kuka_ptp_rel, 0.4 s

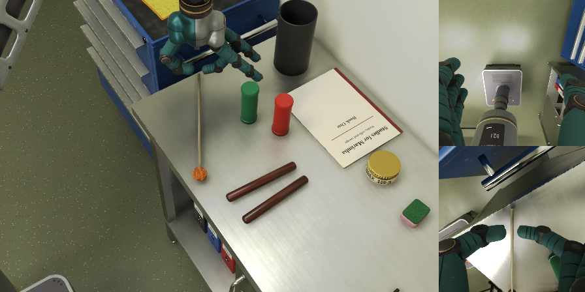R joints 44 39 -33 89 20 40 39, 314 -852 401, 0 2 -100, -51 -86 -1, 20, tips 0 -26 208, 37 164 207, 0 23 211, -37 164 207. L joints -34 47 -9 81 -13 62 124, 699 -127 653, 0 0 -100, 0 -100 0, 202, tips 0 120 232, 37 -117 234, 0 -117 234, -37 -117 234. Torso joints 230. Camera -630 -329 1605, 48 -30 -83, -54 -84 -1

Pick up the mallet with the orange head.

R: PTP_REL {A1 0.38, A2 0.65, A3 0.29, A4 -0.46, A5 0.26, A6 -0.17, A7 -0.16}
R: GRIP(20.4)
L: PTP_REL {A1 -0.03, A2 0.11, A3 -0.01, A4 -0.14, A5 0.00, A6 0.07, A7 0.04}
